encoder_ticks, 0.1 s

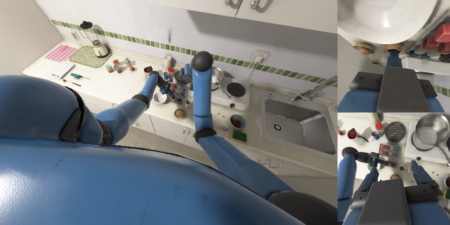R joints -31 35 107 -7 -108 7, 596 68 362, 53 20 -82, 34 -94 0, 94. L joints 11 40 38 40 -88 73, 631 178 63, 0 -65 -76, 100 0 0, 0. Torso joints 830. Camera 91 21 836, 43 15 -89, 33 -94 0
1694,2446,3265,1974,824,2131,94,2174,2499,2476,2502,1052,2882,0,830

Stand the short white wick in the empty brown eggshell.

1694,2446,3265,1974,824,2131,94,2174,2497,2478,2502,1051,2883,15,830
